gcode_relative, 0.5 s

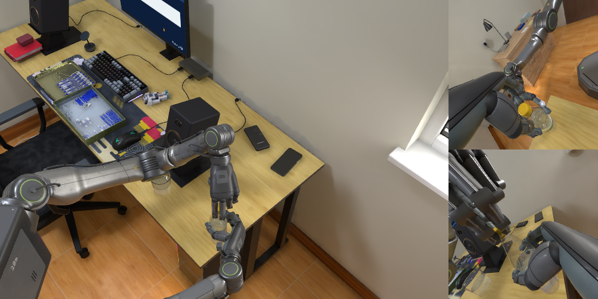R 650 365 118, -62 70 -34, 75 67 1, 47, tips 18 21 147, 25 85 149, 5 88 150, -15 91 145, -33 105 130. L 651 357 219, 1 0 -100, -16 99 0, 48, tips 18 -22 148, 28 -88 149, 8 -89 149, -12 -48 78, -25 -47 70. Camera 670 -416 1415, 0 65 -76, 100 4 3

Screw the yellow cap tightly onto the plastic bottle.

T1 G91 G1 X0.0 Y0.0 Z0.0 A0.0 B0.0 C0.0 S51.8
T1 M100 (thumb) 0.3 -17.8 2.8
T1 M100 (index) 0.4 11.4 1.8
T1 M100 (middle) 0.0 8.2 1.5
T1 M100 (ring) -0.4 6.7 0.6
T1 M100 (little) 0.5 2.2 -1.2
T2 G91 G1 X0.0 Y0.0 Z0.0 A0.0 B0.0 C0.0 S48.2
T2 M100 (little) -0.3 1.1 1.3
